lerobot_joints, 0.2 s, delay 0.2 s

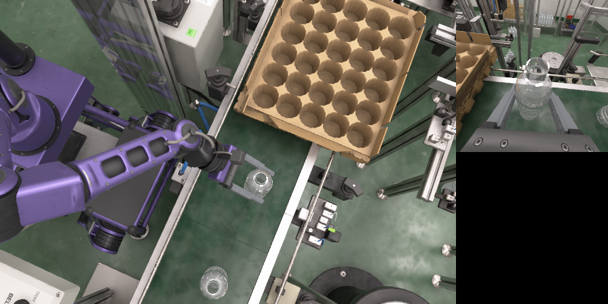R joints -140 -47 -115 123 -130 47 -69, 607 85 116, 79 1 -61, 1 -100 0, 57. Torso joints 54. Camera 578 -57 1048, -8 19 -98, 92 40 0
{"j1.pos": -140.3, "j2.pos": -46.7, "j3.pos": -115.4, "j4.pos": 122.6, "j5.pos": -130.1, "j6.pos": 46.6, "j7.pos": -68.5, "grip.pos": 71, "t1.pos": 54.1}

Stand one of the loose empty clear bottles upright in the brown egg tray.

{"j1.pos": -138.3, "j2.pos": -41.4, "j3.pos": -112.5, "j4.pos": 121.3, "j5.pos": -122.7, "j6.pos": 42.4, "j7.pos": -73.3, "grip.pos": 64, "t1.pos": 54.2}
